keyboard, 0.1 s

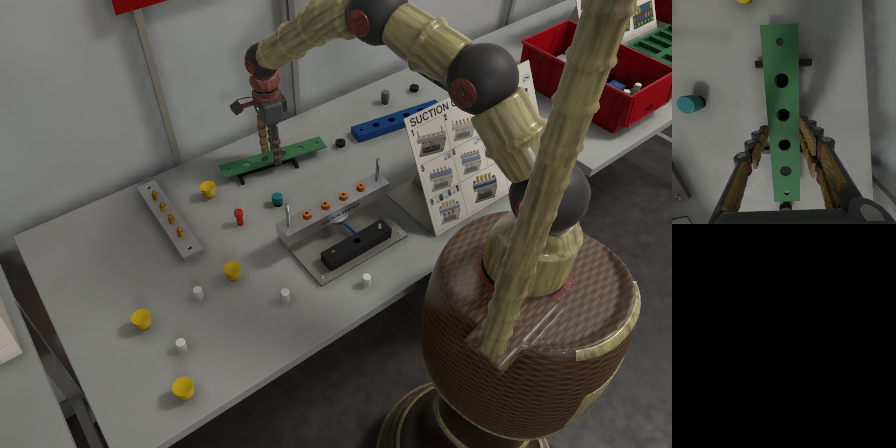R -179 970 1196, 0 100 1, -43 -1 90, 49. Base. Camera 1018, -1 72 69, 100 1 0

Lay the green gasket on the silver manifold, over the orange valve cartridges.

> d9 r14 s14 q1 x6
